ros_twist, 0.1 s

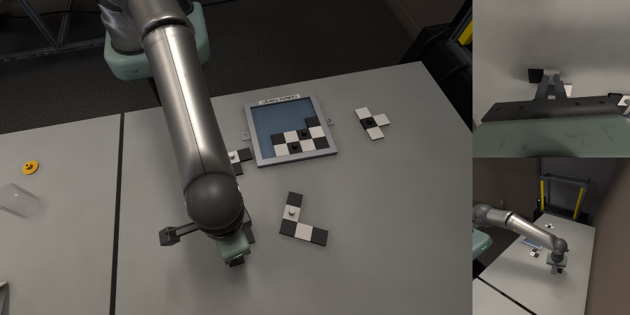R 715 193 872, 0 1 -100, -97 -25 0, 12. Camera 857 225 1447, -49 2 -87, 17 98 -8

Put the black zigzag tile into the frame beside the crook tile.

twist: {linear: {x: 0.000, y: 0.000, z: 0.060}, angular: {x: 0.00, y: 0.00, z: 0.00}}
gripper: {position: 0.000}
